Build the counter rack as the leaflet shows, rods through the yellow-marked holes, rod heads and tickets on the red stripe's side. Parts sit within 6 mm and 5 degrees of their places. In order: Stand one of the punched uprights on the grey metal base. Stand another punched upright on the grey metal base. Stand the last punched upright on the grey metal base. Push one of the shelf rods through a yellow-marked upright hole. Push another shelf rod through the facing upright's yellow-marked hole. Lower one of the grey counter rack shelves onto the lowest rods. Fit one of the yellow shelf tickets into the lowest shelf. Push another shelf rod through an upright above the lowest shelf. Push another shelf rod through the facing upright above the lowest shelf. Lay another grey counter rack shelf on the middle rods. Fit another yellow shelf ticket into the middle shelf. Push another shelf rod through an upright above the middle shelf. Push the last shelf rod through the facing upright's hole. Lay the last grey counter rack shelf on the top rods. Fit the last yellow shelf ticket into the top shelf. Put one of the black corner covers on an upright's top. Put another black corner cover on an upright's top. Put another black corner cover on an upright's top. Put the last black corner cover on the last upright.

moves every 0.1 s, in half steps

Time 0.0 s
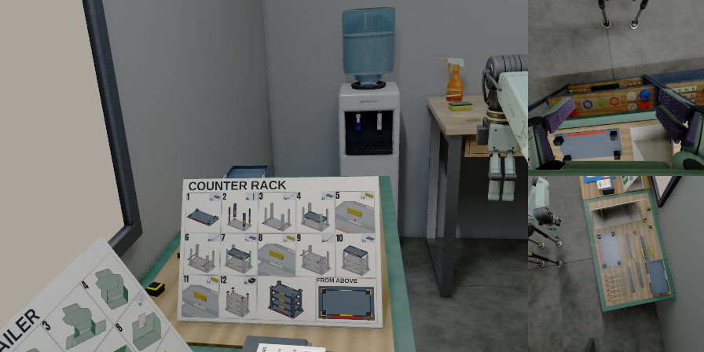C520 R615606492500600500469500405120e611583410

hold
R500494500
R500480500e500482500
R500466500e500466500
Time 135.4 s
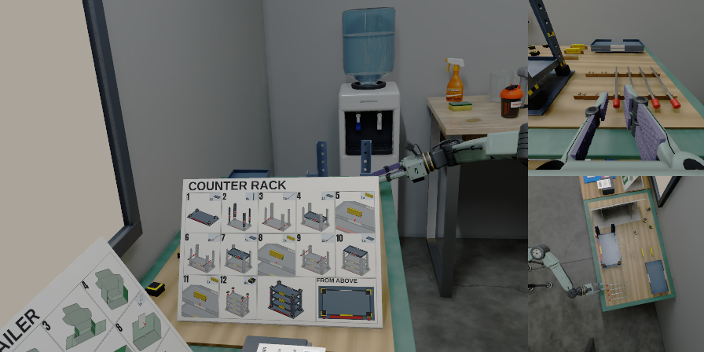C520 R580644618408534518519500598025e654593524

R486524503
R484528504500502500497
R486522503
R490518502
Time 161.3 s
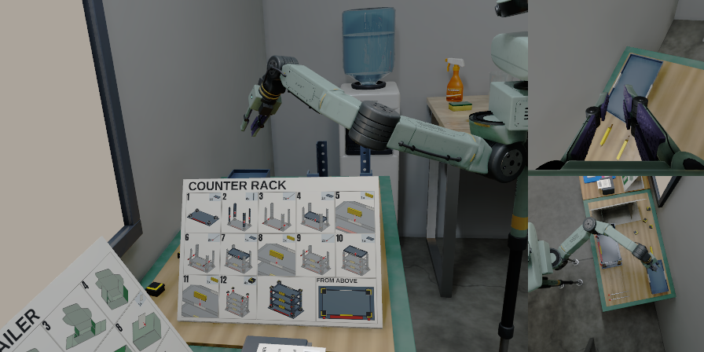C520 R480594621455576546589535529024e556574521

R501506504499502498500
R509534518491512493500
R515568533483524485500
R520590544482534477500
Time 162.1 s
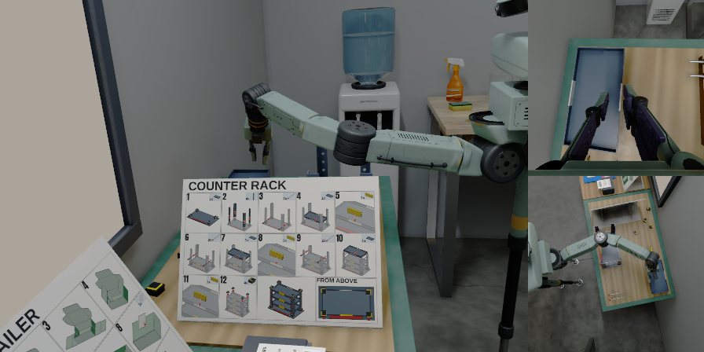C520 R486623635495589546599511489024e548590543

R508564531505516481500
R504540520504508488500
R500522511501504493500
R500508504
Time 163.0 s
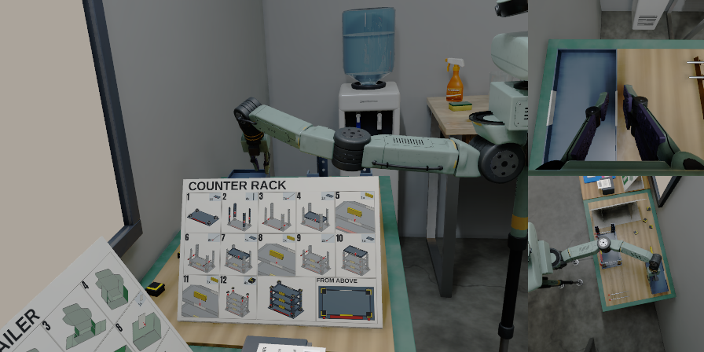C520 R487634641509587549598500481024e548597552

R499536498
R500544500
R501538502
R502530499
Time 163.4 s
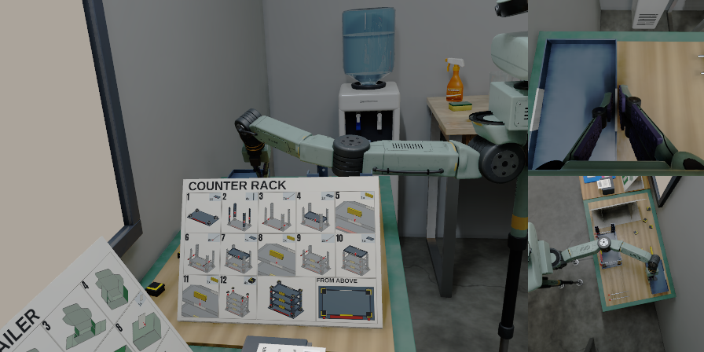C520 R487642641510586549598500481010e547602550

R499522498
R500516500
R501510502
R500504500
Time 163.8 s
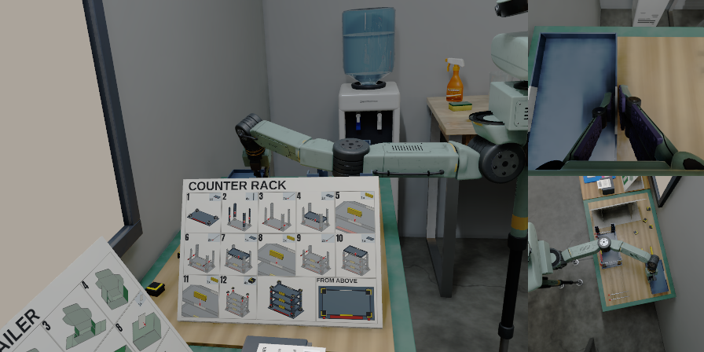C520 R487646641509586549598500481010e547604549

hold
R500500500500500500491
hold
hold
hold
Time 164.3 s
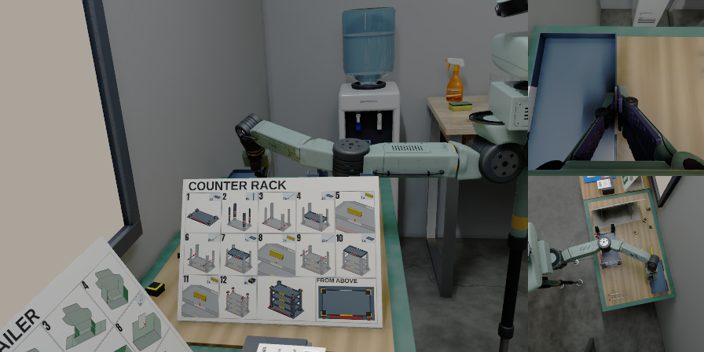C520 R487646640509586549598500481003e547604549

hold
hold
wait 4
R502500499
hold
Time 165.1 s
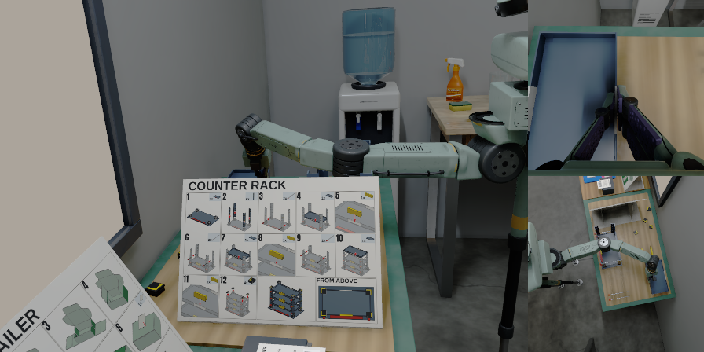C520 R487646640509586549598500481003e547604549

hold
hold
R500498500501500502500
R502496499501500504500
R502492499500500506500
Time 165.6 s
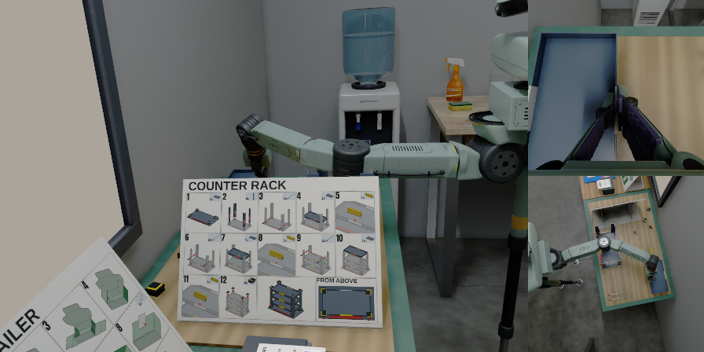C520 R487646640508586550598501481003e547604548

R502486499500500506500
R500484500502500506500
R500484500502500506500
R501484497
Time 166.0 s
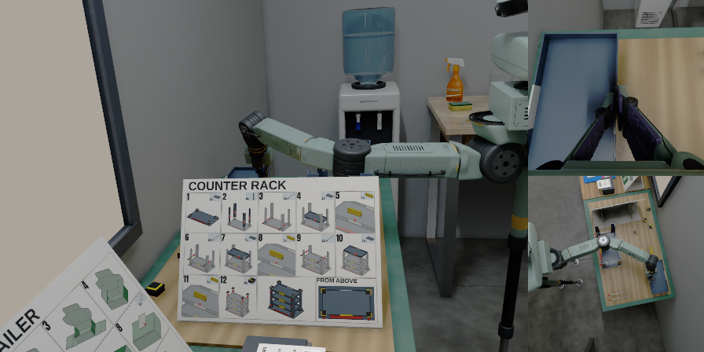C520 R487643640506586550598504481003e547603546

R502484499
R500488500
R500492500
hold
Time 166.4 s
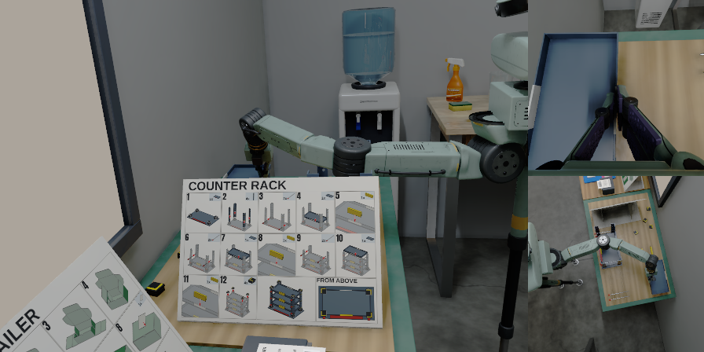C520 R488641640505586550598505481003e547601546

hold
hold
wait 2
R513464484497506503500
R525432466494514502500
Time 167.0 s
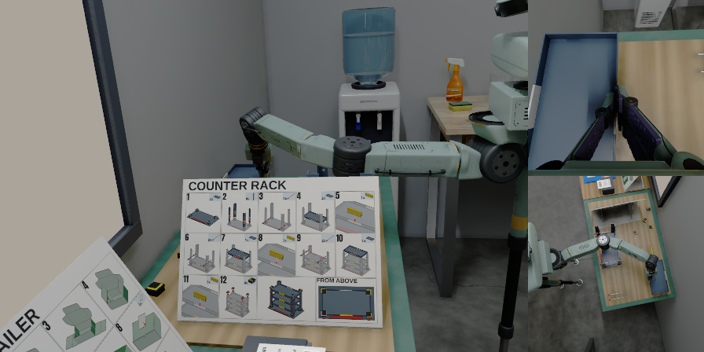C520 R488640640505587550598505481003e547600544

R530412456492518501500
R533410454489520500500
R533412452489518500500
R534408452491518499500
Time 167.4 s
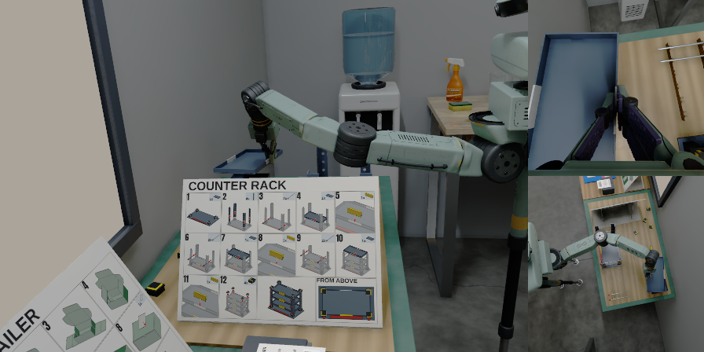C520 R495622631511590543595504468003e549589541

R534412452491520499500
R536414451491518499500
R540426443493516499500
R545440435497512497500
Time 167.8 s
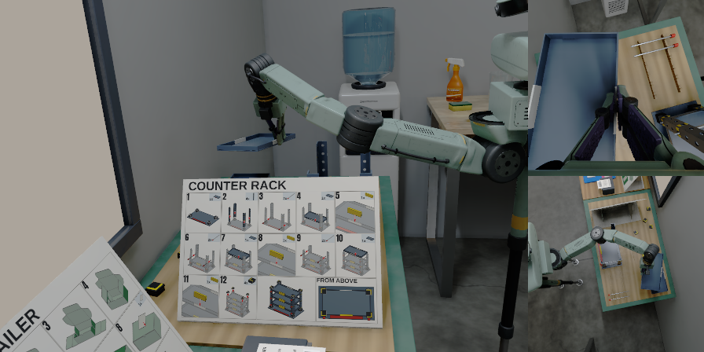C520 R504602618518592535589500455003e551580537

R550452422501508497500
R553462416503506497500
R554466414504504494500
R552470415504504494500
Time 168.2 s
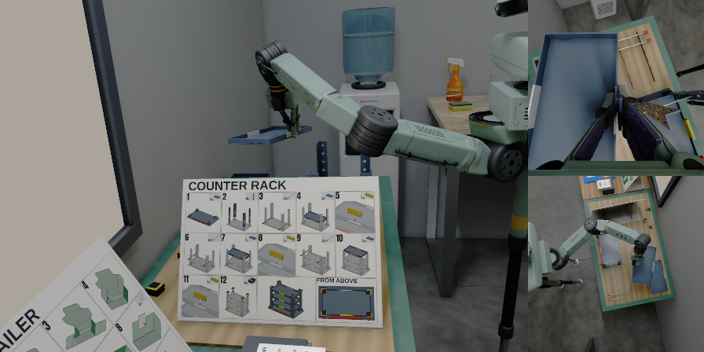C520 R515593601521591535587499451003e555578519

R553470412505504496500
R553468412505504496500
R554468409505504496500e543492420
R555470411505504496500e554482420
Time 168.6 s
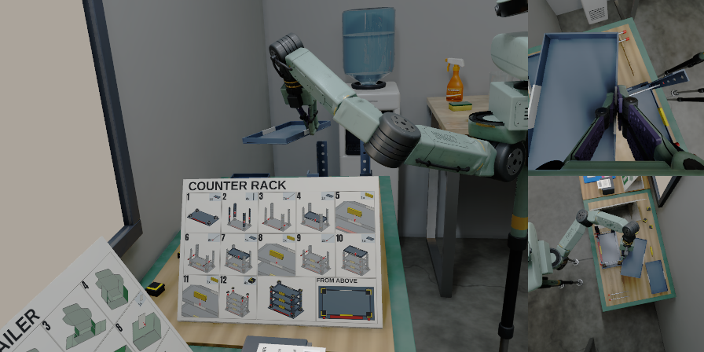C520 R527587582525589538586498448003e563578501

R556472415504504494500e552488430
R556472415505504496500e550500432
R556480419506498500500
R558492425508488503500e581506416
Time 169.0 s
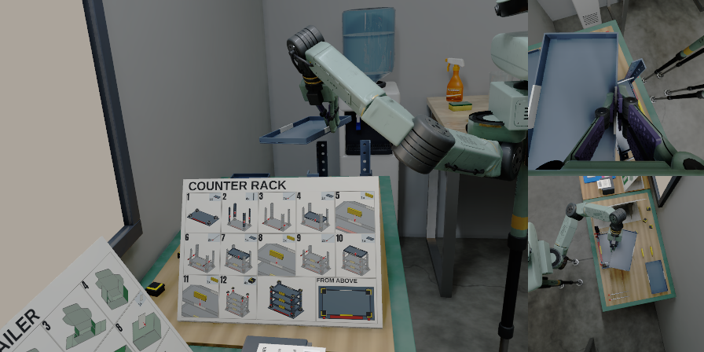C520 R539582564527587540585498448003e575578485

R565512437511474511500e615508400
R570530448514462518500e633528397
R563538459515460520500e630548411
R554536468514462518500
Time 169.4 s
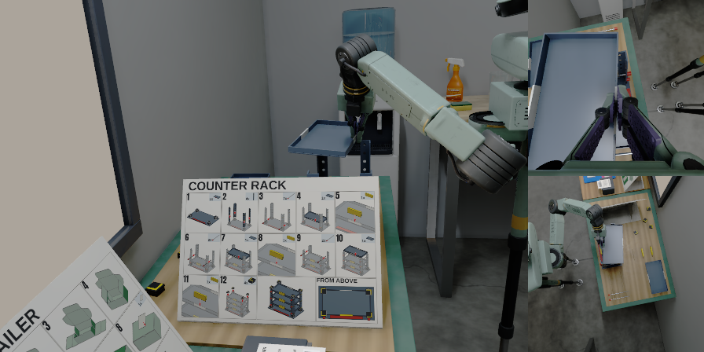C520 R553588553505585552595512471003e602583464

R537526479510474513500
R519512488506486509500
R507504495
R502500499501498502500
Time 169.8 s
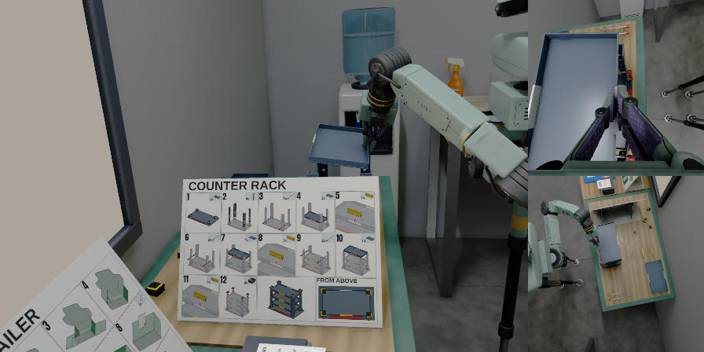C520 R559592550493583556597519484003e614589459

hold
hold
hold
R499500498
R499506498
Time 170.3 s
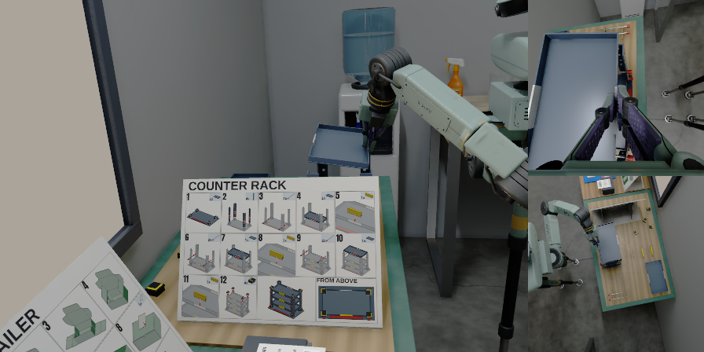C520 R559592550492583556597519485003e614589459

R501510497
R501510497
R499508498
R499508496
